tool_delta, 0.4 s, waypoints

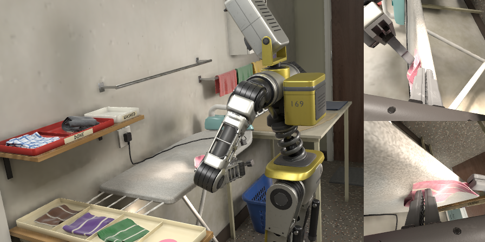R 90 613 1799, -65 67 -37, 49 0 -87, 4. L 114 628 1702, -19 24 95, -13 95 -27, 1. Base. Camera 1513, -2 24 97, 99 10 0

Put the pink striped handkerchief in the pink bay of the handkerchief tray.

R502500502500500500503 L500500500500500500499 B500500500
